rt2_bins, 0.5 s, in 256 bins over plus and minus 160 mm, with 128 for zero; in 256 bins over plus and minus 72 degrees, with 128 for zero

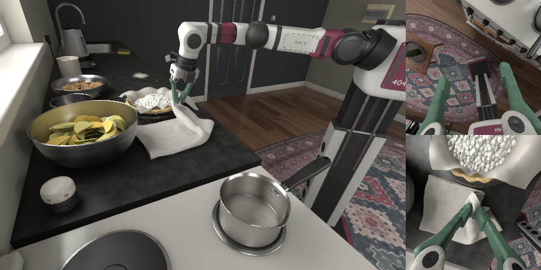R 241 -723 106, -3 -22 -97, -75 65 -12, 5. L 527 -21 306, 0 0 -100, 0 -100 0, 100. Camera 906 -443 398, -82 -23 -52, -30 95 5

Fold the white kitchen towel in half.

0 166 91 118 109 90 88 243 128 128 128 128 128 128 0
